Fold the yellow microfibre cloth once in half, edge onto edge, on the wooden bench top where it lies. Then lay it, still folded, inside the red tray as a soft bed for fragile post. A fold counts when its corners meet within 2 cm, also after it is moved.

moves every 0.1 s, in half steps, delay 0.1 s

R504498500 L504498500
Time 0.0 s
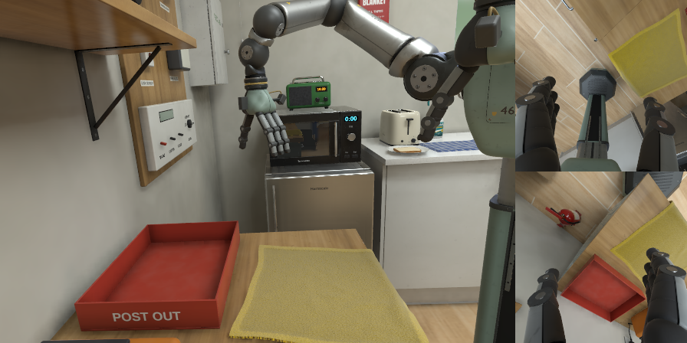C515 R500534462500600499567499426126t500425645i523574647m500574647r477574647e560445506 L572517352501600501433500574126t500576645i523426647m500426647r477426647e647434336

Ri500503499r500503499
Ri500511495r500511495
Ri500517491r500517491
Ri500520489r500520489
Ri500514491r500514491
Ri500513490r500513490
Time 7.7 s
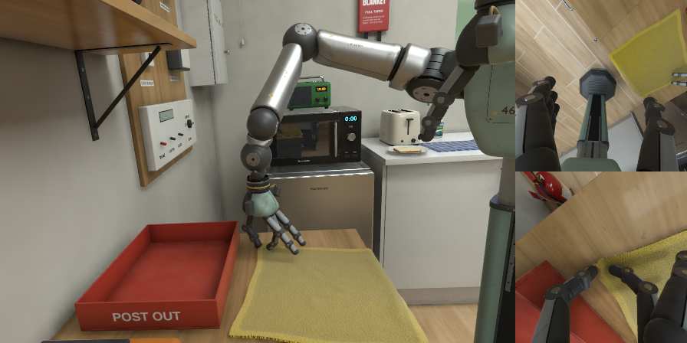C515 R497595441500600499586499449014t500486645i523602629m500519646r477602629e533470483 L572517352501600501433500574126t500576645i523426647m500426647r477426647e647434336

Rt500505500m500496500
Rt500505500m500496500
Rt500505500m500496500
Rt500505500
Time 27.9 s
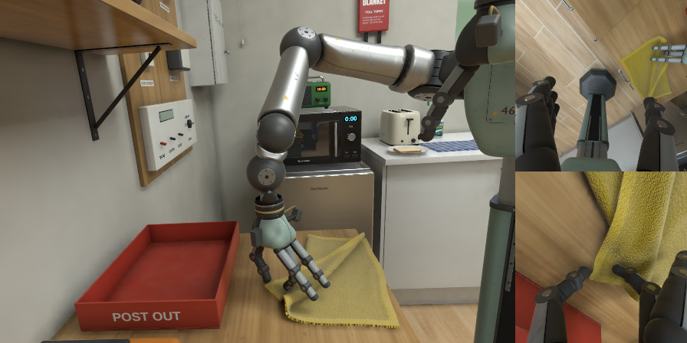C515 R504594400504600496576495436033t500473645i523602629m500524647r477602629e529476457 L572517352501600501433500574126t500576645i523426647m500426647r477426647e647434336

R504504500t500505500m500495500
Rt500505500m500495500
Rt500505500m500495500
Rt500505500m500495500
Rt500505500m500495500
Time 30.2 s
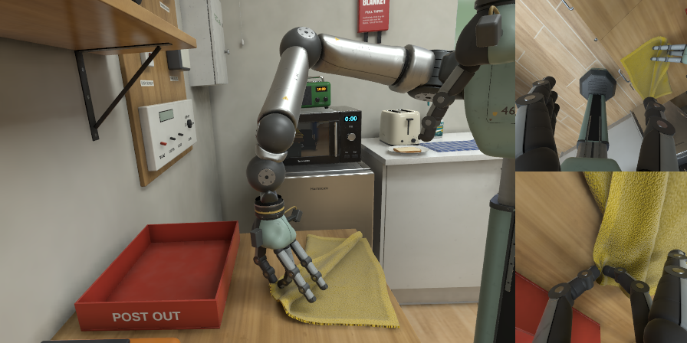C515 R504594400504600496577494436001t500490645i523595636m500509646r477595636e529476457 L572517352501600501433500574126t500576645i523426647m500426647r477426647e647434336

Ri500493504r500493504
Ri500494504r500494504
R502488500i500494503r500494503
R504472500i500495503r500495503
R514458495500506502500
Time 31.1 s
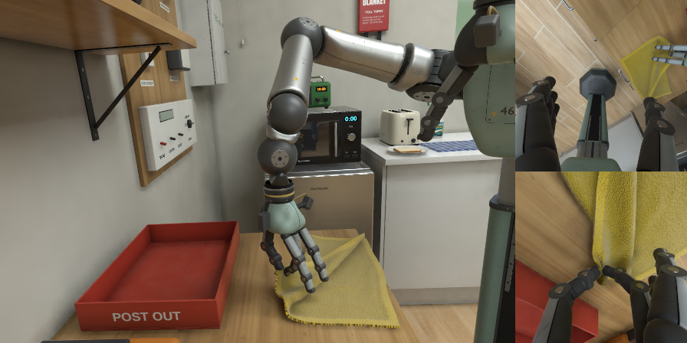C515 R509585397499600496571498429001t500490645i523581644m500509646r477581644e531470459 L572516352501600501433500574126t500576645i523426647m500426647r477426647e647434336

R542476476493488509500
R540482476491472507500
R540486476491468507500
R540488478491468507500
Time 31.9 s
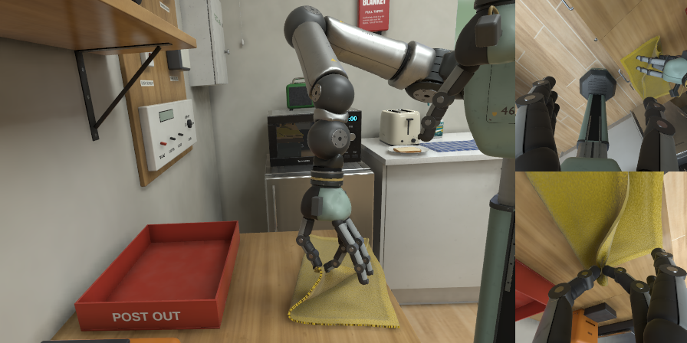C515 R527578386490598481588500453001t500490645i523580645m500509646r477580645e533464461 L572516352501600501433500574126t500576645i523426647m500426647r477426647e647434336

R548522472490468503500
R550526471490468503500e491526485
R548526474488470503500
R544526476490476503500
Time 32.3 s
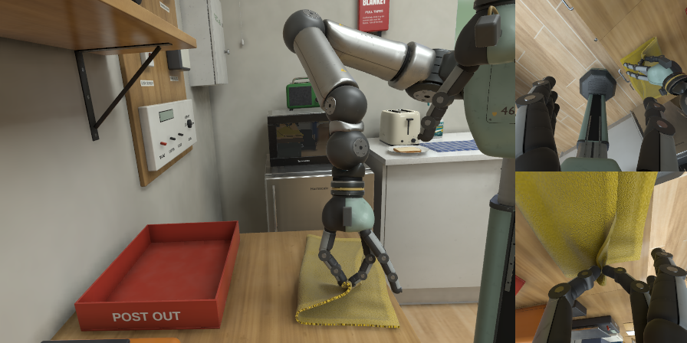C515 R537583379494596471597499476001t500490645i523580645m500509646r477580645e531468458 L572517352501600501433500574126t500576645i523426647m500426647r477426647e647434336

R542526476494490503500
R538524478496498500500
R532520481496500500500
R521514488
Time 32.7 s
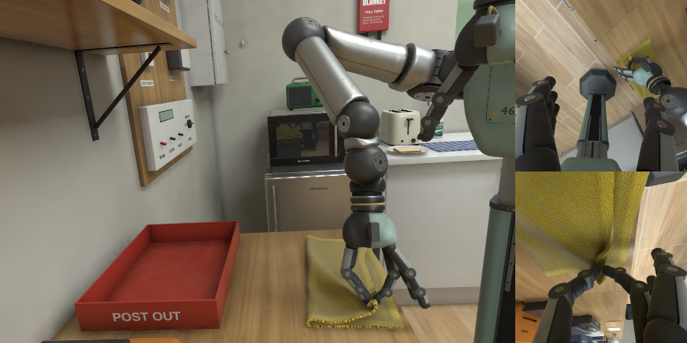C515 R546589374496594466599499486001t500490645i523580645m500509646r477580645e530472453 L572517352501600501433500574126t500576645i523426647m500426647r477426647e647434336

R512504495
hold
R502498502
hold
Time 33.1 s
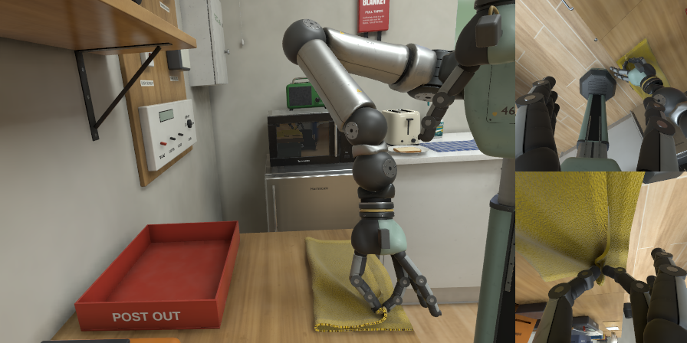C515 R548591372495594465599500486001t500490645i523580645m500509646r477580645e530473450 L572517352501600501433500574126t500576645i523426647m500426647r477426647e647434336

hold
R510500499
R518500496
R520498496
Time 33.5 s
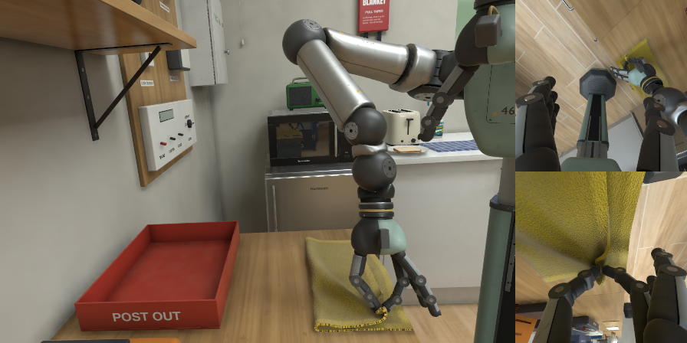C515 R549591373495593465599499486001t500490645i523580645m500509646r477580645e530474450 L572517352501600501433500574126t500576645i523426647m500426647r477426647e647434336

R518498496
R512498499
hold
hold
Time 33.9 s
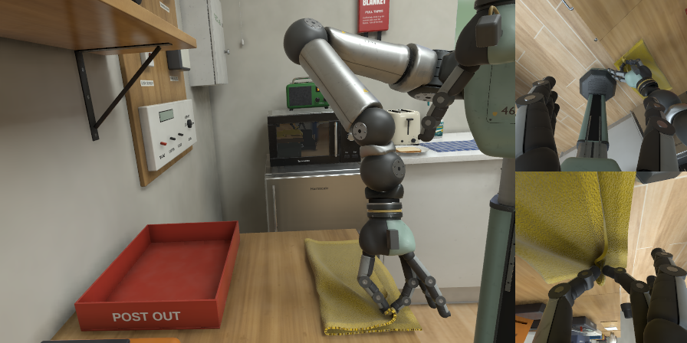C515 R552591372495594465599499486001t500490645i523580645m500509646r477580645e531474448 L572517352501600501433500574126t500576645i523426647m500426647r477426647e647434336

hold
Rt500526483i500502499m500460471r500502499
Rt500512492i500511494m500478487r500511494
Rt500494499i500514492m500502498r500514492
Rt500488500i500519487m500512500r500519487
Rt500487501m500514501
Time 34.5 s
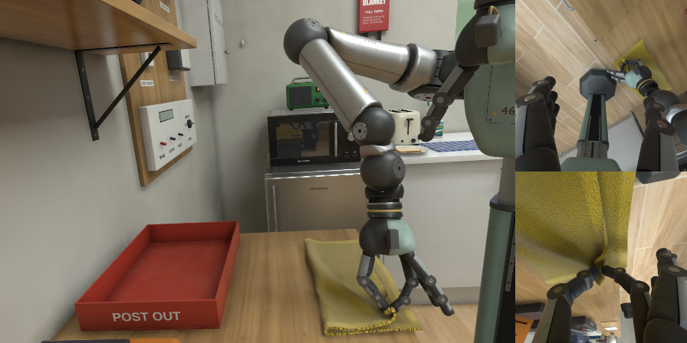C515 R552591372495594465599499486002t500488644i523588641m500509645r477588641e531473448 L572517352501600501433500574126t500576645i523426647m500426647r477426647e647434336

Rt500489501i500510492m500513502r500510492
Rt500495501m500505501
Rt500499500m500501500
Rt500501500m500498500
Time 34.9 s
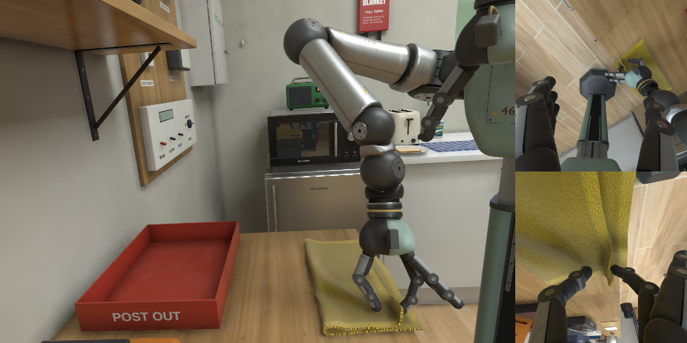C515 R552591372495594465599500486026t500477645i523602630m500521647r477602630e531473448 L572517352501600501433500574126t500576645i523426647m500426647r477426647e647434336

hold
Rm500499500
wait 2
R506478499
R508454497
R510436497
R512430499
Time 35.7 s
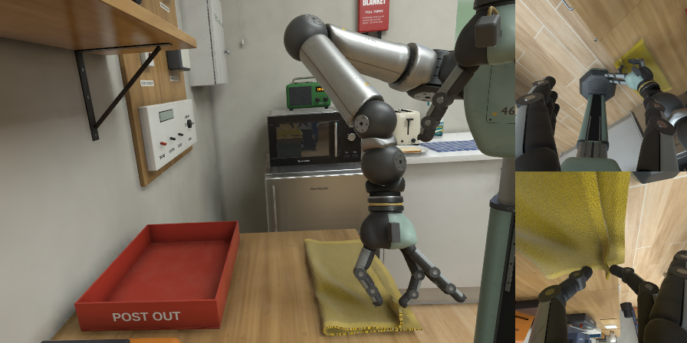C515 R552586372495593465599500486025t500477645i523602630m500521647r477602630e532470449 L572517352501600501433500574126t500576645i523426647m500426647r477426647e647434336

R510432499
R508442499
R506468499
hold
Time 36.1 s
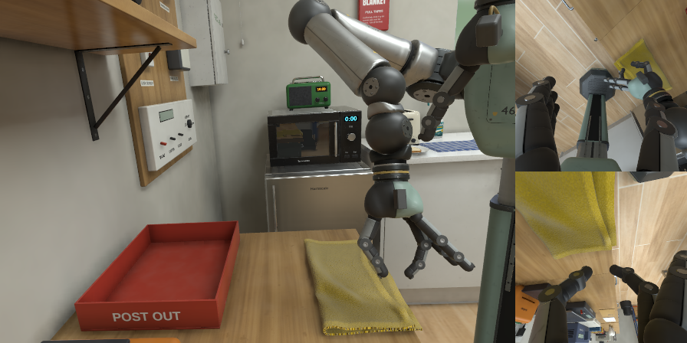C515 R554572372495593465599500486025t500477645i523602630m500521647r477602630e535461453 L572516352501600501433500574126t500576645i523426647m500426647r477426647e647434336

hold
hold
hold
hold
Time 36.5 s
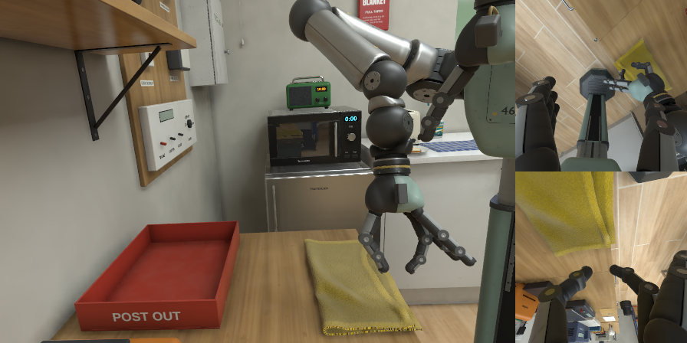C515 R554571372495594465599500486025t500477645i523602630m500521647r477602630e535460454 L572517352501600501433500574126t500576645i523426647m500426647r477426647e647434336

Rt500498501i500499500m500503501r500499500
Rt500485504i500493505m500515504r500493505
Rt500469505i500484511m500532504r500484511
Rt500455501i500479512m500546500r500479512
Rt500458497i500483509r500483509
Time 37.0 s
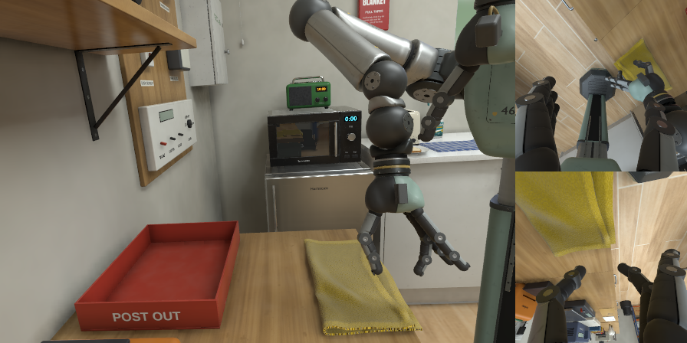C515 R554571372495594465599500486061t500461650i523589640m500540651r477589640e535460454 L572517352501600501433500574126t500576645i523426647m500426647r477426647e647434336

Ri500490504m500525495r500490504
Rt500483495i500495501m500512496r500495501
Rm500506498
Rt500496498
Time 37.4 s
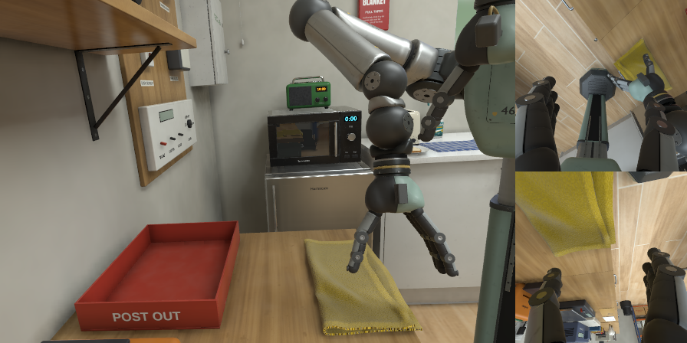C515 R554571372495594465599500486126t500427646i523575647m500572647r477575647e535460454 L572517352501600501433500574126t500576645i523426647m500426647r477426647e647434336

R503498508502506498500t500502499i500496500m500496500r500496500
R500498524504516496500t500506500i500493500m500492500r500493500
R497500538505526493500t500509500i500490500m500489500r500490500
R496502547505530491500t500511500i500490500m500489500r500490500
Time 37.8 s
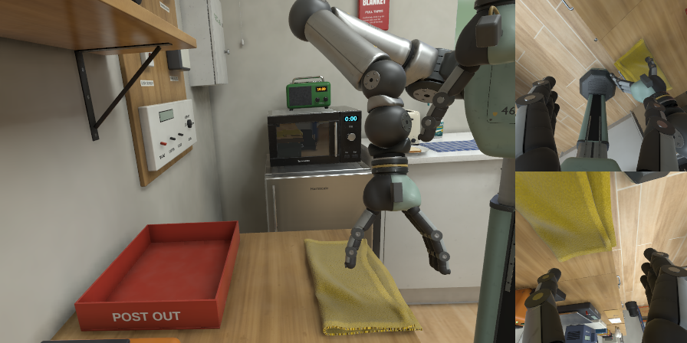C515 R554571375495594467598498478120t500429645i523569647m500567647r477569647e535460455 L572517352501600501433500574126t500576645i523426647m500426647r477426647e647434336

R497502551507534489500t500510500i500490500m500489500r500490500
R497502551507534489500t500508500i500489500m500489500r500489500
R496504549507532491500t500506500i500489500m500489500r500489500e495510533
R497504551507534489500t500506499i500489500m500489500r500489500
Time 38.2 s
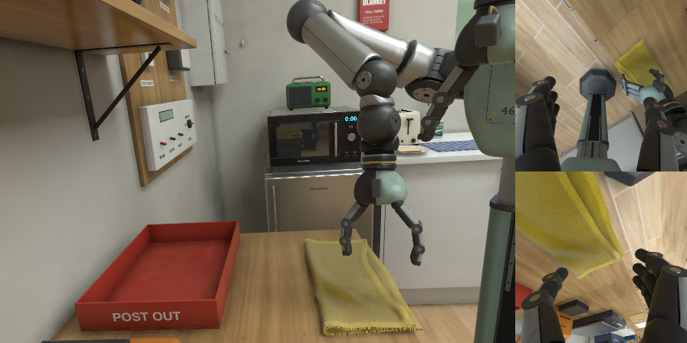C515 R552572386495596473588492454097t500440646i523556647m500554647r477556647e535460462 L572517352501600501433500574126t500576645i523426647m500426647r477426647e647434336

R497502551507534489500t500507499i500489500m500489500r500489500
R497502551507534491500t500508499i500488500m500489500r500488500
R498502548507534491500t500509500i500488500m500488500r500488500
R496502549507534491500t500509500i500488500m500490500r500488500
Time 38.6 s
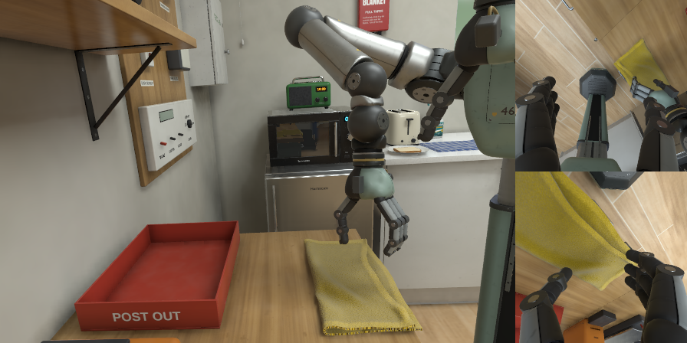C515 R551574398496598479573488432077t500447645i523543647m500542647r477543647e534462471 L572517352501600501433500574126t500576645i523426647m500426647r477426647e647434336

R496502549507532491500t500510500i500495500m500495500r500495500
R496504549509534493500t500510500i500495500m500496500r500495500
R496502549508534497500t500510500
R497502551508536497500t500510500
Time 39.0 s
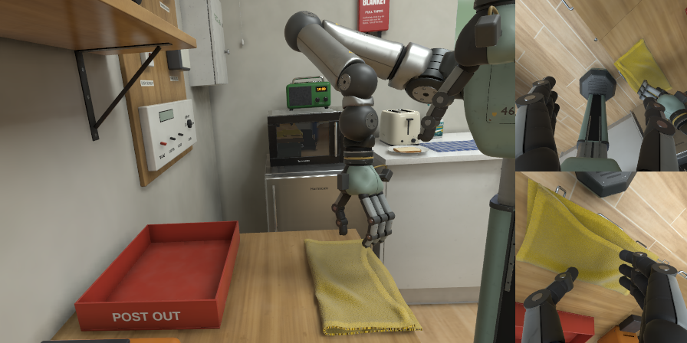C515 R549575408497599486551489415059t500457645i523535647m500534647r477535647e535464478 L572517352501600501433500574126t500576645i523426647m500426647r477426647e647434336

R498502548508534495500t500507499i500495499m500495499r500495499
R499504550510534495500t500501500i500499500m500499500r500499500
R496502549510536497500t500502500e501514532
R496502547508534497500i500502500m500502500r500502500e503516532
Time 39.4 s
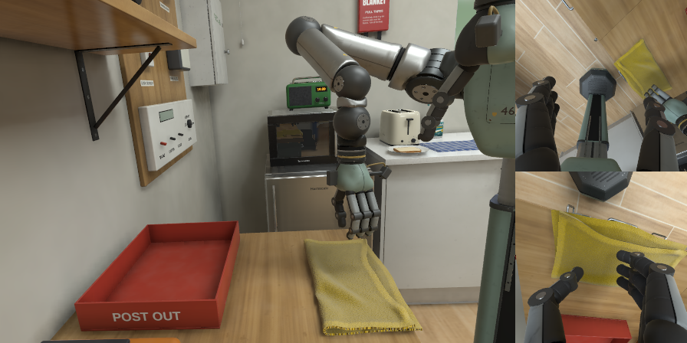C515 R548576420498600492527493404050t500464645i523531646m500531647r477531646e536465486 L572517352501600501433500574126t500576645i523426647m500426647r477426647e647434336

R496504547508532497500e505514530
R498502542508530497500
R499500536506526497500
R499500530506522497500
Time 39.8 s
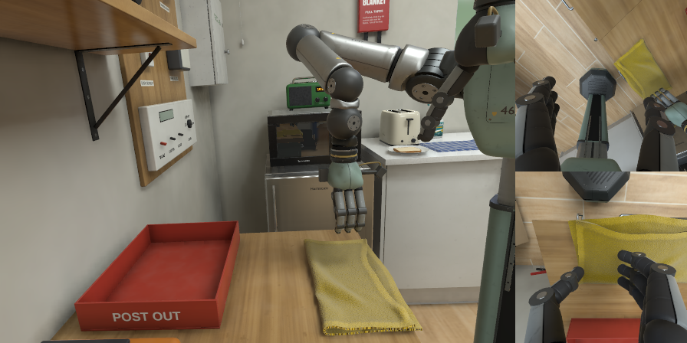C515 R546576429499600498503498400050t500465645i523533646m500533647r477533646e537469494 L572517352501600501433500574126t500576645i523426647m500426647r477426647e647434336

R500500522504516498500
R501500510502506500500
hold
hold
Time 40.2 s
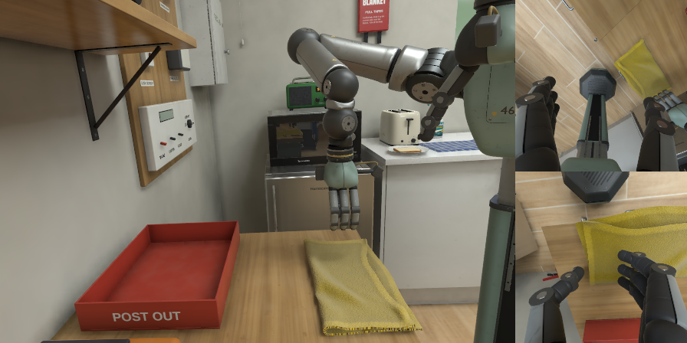C515 R546577433500600500494500400050t500465645i523533646m500533646r477533646e538471498 L572517352501600501433500574126t500576645i523426647m500426647r477426647e647434336

hold
R499522492500498500500
R497546484500496500500
R495554484
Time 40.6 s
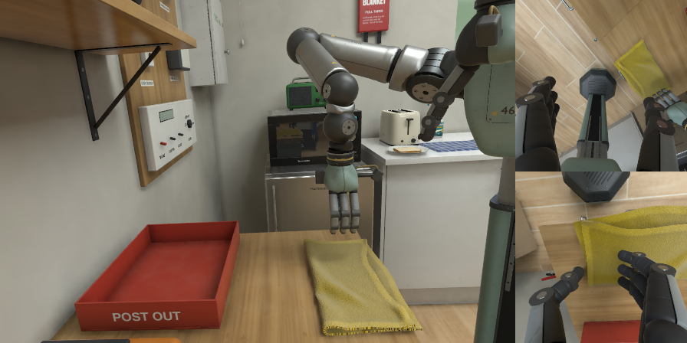C515 R546581432500600500495500400050t500465645i523533646m500533646r477533646e537471496 L572516352501600501433500574126t500576645i523426647m500426647r477426647e647434336

R497546488500498502500
R502540496
R504530500
R504516502
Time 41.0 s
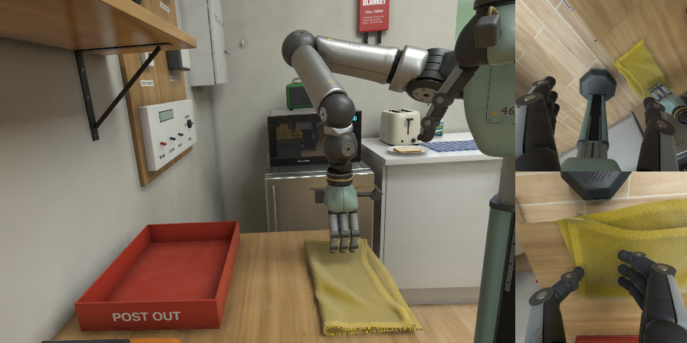C515 R545591430500600501496501400050t500465645i523533646m500533646r477533646e533473487 L572517352501600501433500574126t500576645i523426647m500426647r477426647e647434336

hold
hold
hold
R502498500
R502500500
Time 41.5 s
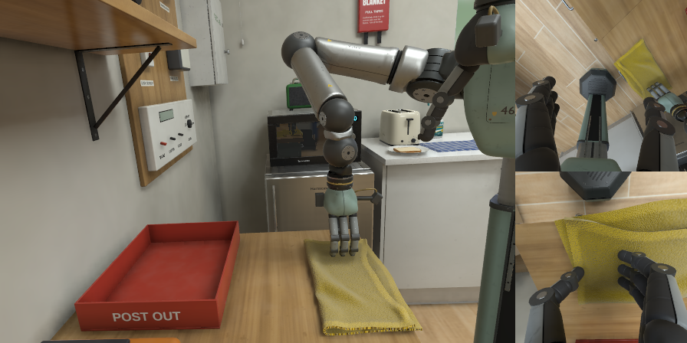C515 R545592430500600500496500400050t500465645i523533646m500533646r477533646e533474487 L572517352501600501433500574126t500576645i523426647m500426647r477426647e647434336

R502502500
R502504500
R502504500
R504502500
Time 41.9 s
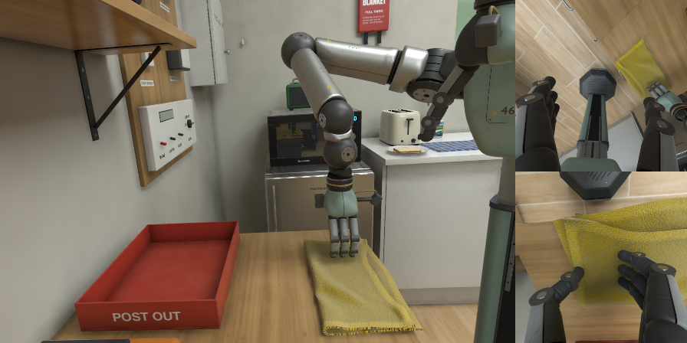C515 R544593430500600500496500400050t500465645i523533646m500533646r477533646e532475486 L572517352501600501433500574126t500576645i523426647m500426647r477426647e647434336

R504502500
R502504500
hold
hold
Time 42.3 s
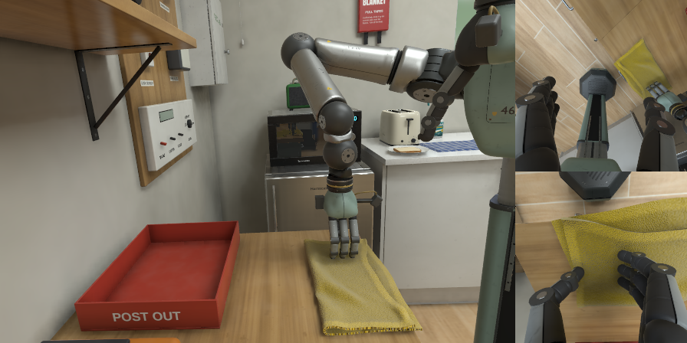C515 R544594430500600500496500400050t500465645i523533646m500533646r477533646e532475486 L572517352501600501433500574126t500576645i523426647m500426647r477426647e647434336

Rt500501500r500500501
hold
R502502502i500501501
Rm500501501
Rr500501500
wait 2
Rt500504500i500496500m500496500r500496500
Rt500505500i500495500m500495500r500495500
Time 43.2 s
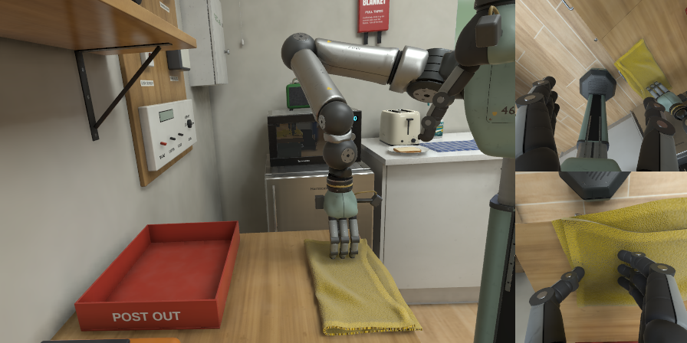C515 R544594430500600500496500400049t500465645i523533647m500533647r477533647e532475486 L572517352501600501433500574126t500576645i523426647m500426647r477426647e647434336

Rt500505500i500495500m500494500r500495500
Rt500505500i500494500m500494500r500495500
R504504502t500505500i500494500m500494500r500495500
Rt500505500i500494500m500494500r500495500
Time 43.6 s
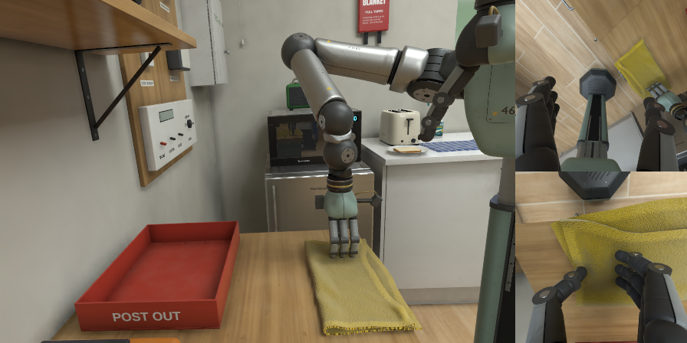C515 R544594430499600500496500400040t500470645i523528647m500528647r477528647e532475486 L572517352501600501433500574126t500576645i523426647m500426647r477426647e647434336

Rt500505500i500494500m500494500r500495500
R502502504t500505500i500494500m500494500r500495500
Rt500505500i500494500m500494500r500495500
Rt500505500i500494500m500494500r500495500
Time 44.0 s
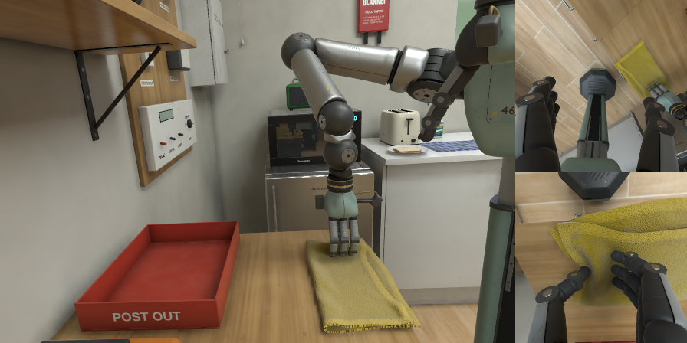C515 R544594430499600500496500400030t500474645i523523647m500522647r477523647e532475486 L572517352501600501433500574126t500576645i523426647m500426647r477426647e647434336

Rt500505500i500494500m500494500r500495500
Rt500505500i500494500m500494500r500495500
R502504502t500505500i500494500m500494500r500495500
Rt500506500i500494500m500494500r500495500
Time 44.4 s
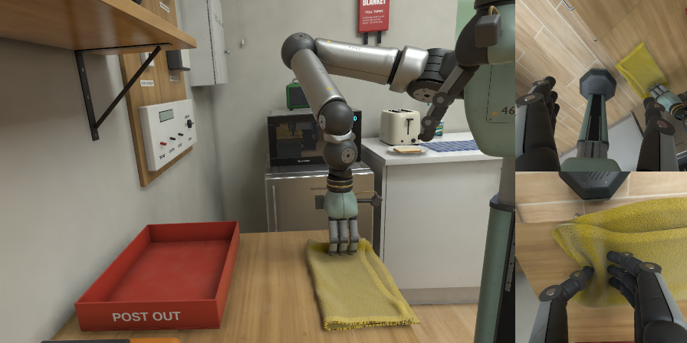C515 R544594430499600500496500400019t500479645i523517647m500516647r477518647e532475486 L572517352501600501433500574126t500576645i523426647m500426647r477426647e647434336

Rt500506500i500494500m500494500r500495500
Rt500506500r500495500
Rt500506499r500495500
R504502504t500507497i500496498m500495498r500497499
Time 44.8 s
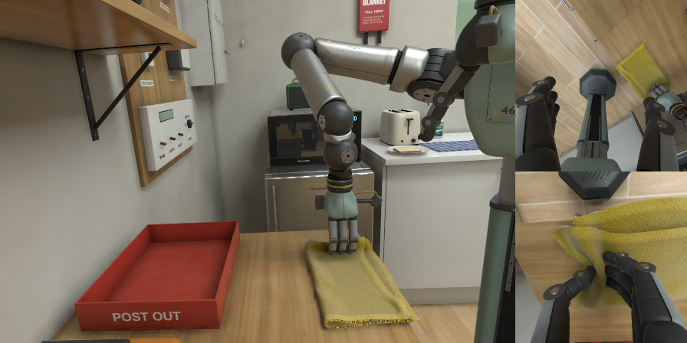C515 R544594430499600500496500400010t500483646i523512647m500512647r477513647e532475486 L572517352501600501433500574126t500576645i523426647m500426647r477426647e647434336

Rt500518492i500490496m500489496r500492497
Rt500526486i500485494m500484493r500487494
R502504502t500524488i500488495r500489495
Rt500521489m500485494r500492497
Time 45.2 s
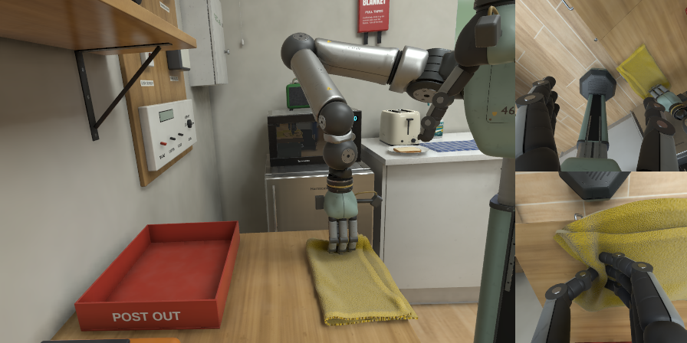C515 R544594430500600500496500400006t500488644i523505644m500511647r477506644e532475486 L572517352501600501433500574126t500576645i523426647m500426647r477426647e647434336

Rt500519490i500495498m500486495r500495498
Rt500518491m500487495r500496498
Rt500517492i500496499m500487496r500497499
R502494500t500516493m500488496
R502476496500500500500t500515493i500496499
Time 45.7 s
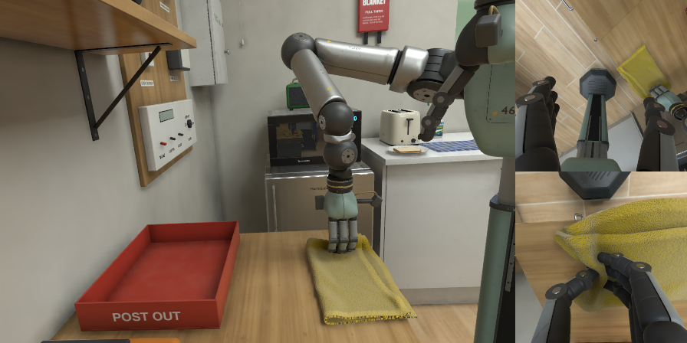C515 R544594430500600500496500400006t500488644i523504645m500512647r477506644e532475486 L572517352501600501433500574126t500576645i523426647m500426647r477426647e647434336

R501458490r500497499
R498436474t500514494i500497499m500488496
R494424458498500502500t500513494m500489496r500498499
R493418450496500504500t500512495i500498499m500489497
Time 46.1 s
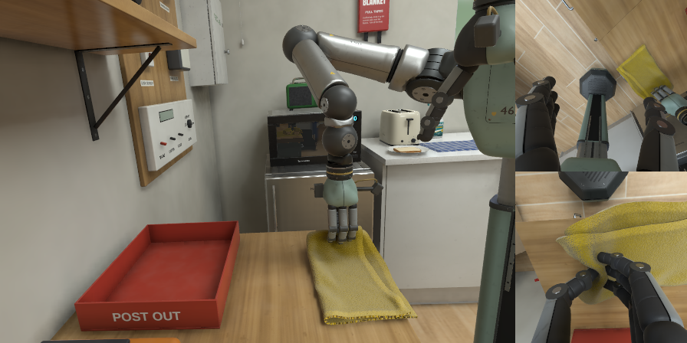C515 R543583426499600499496499400006t500488644i523504645m500512647r477506645e534470486 L572517352501600501433500574126t500576645i523426647m500426647r477426647e647434336

R491418447495500507500t500511495m500490497r500499500
R489418447495500507500i500499499
R489420447494500505500t500510496r500499500
R491422447496500504500e514462475
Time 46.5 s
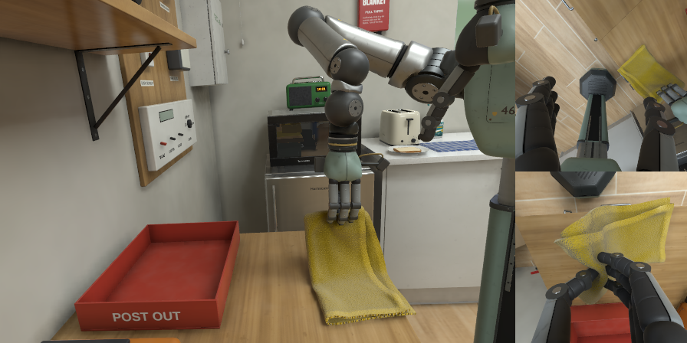C515 R541565414495600495497495400006t500488644i523504645m500512647r477507645e537460483 L572517352501600501433500574126t500576645i523426647m500426647r477426647e647434336

R491422447497500506500t500509497i500499500m500491497
R489422447494500505500r500499500
R485420445494500505500
R479422448495500507500t500508496
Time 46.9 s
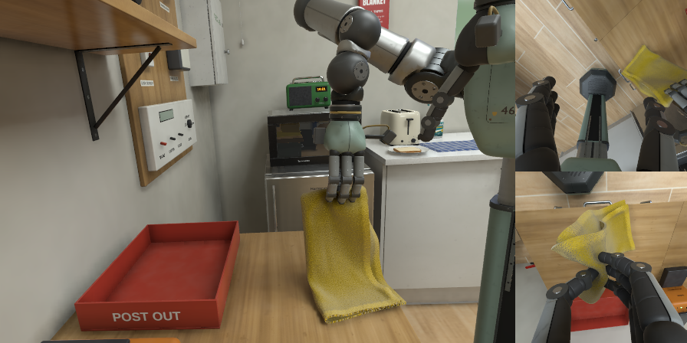C515 R538548402492599492497491400007t500488645i523505645m500512648r477507646e541451479 L572517352501600501433500574126t500576645i523426647m500426647r477426647e647434336

R473424450495500509500t500507497m500491497r500499499
R464430453493500511500t500506498i500499500
R452436454489500513500t500505498i500500501m500492498r500501500
R440444461488500517500e505492489
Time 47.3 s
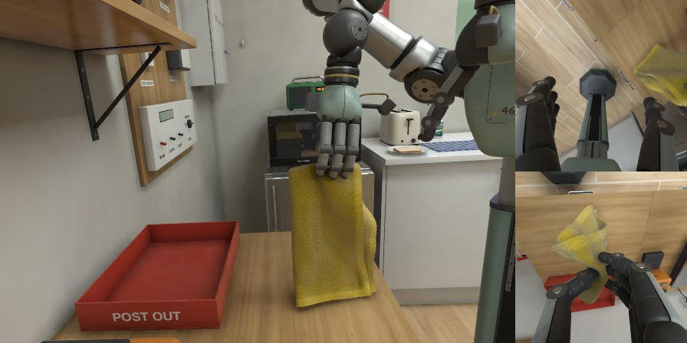C515 R531532391485598487498486401007t500487645i523506646m500513648r477507645e546443474 L572517352501600501433500574126t500576645i523426647m500426647r477426647e647434336

R431450466488500521500t500505498e501496492
R427458470488502521500t500504498i500500499e491510495
R421464475486502523500t500503499m500493498e484520499
R422468477486500521500e486516499
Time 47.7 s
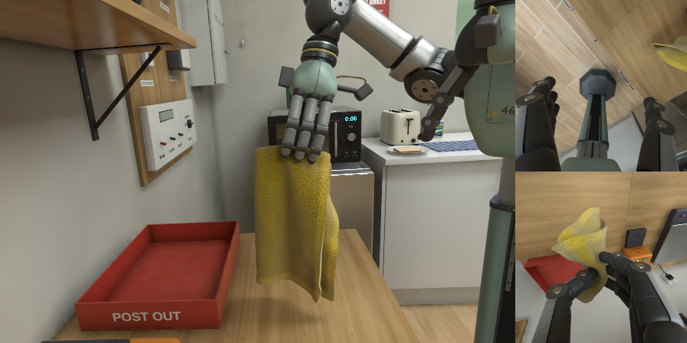C515 R514522384471593478500476403007t500487645i523506646m500512648r477509646e546443472 L572517352501600501433500574126t500576645i523426647m500426647r477426647e647434336

R424466477488500521500e493508495
R430468478488502519500
R440472479490502517500
R452478484491500515500
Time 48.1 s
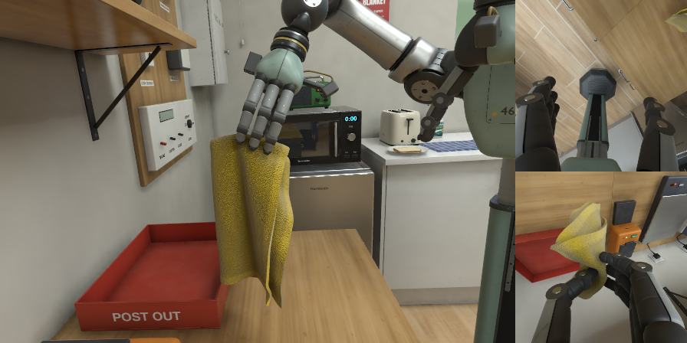C515 R497515378458586469503468405007t500487645i523507646m500512649r477509646e544445472 L572517352501600501433500574126t500576645i523426647m500426647r477426647e647434336

R465482489493500513500
R482490496
R498494498
hold
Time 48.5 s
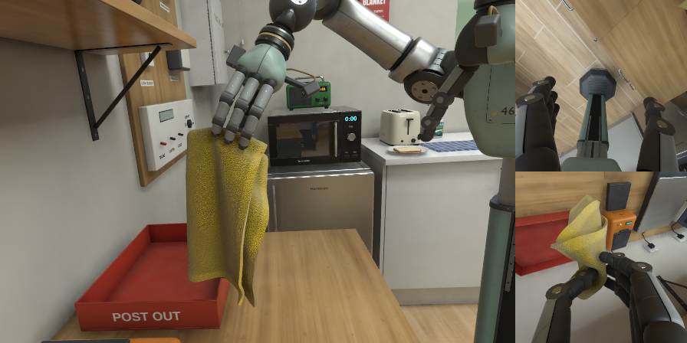C515 R489513376453581466505464407007t500487645i523507646m500512649r477509646e544446472 L572517352501600501433500574126t500576645i523426647m500426647r477426647e647434336

hold
hold
hold
hold
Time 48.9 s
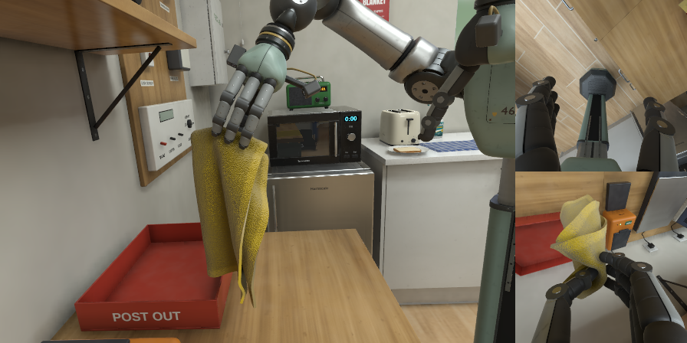C515 R490512376453581466505464407007t500487645i523507646m500512649r477509646e544445472 L572517352501600501433500574126t500576645i523426647m500426647r477426647e647434336

hold
hold
hold
hold
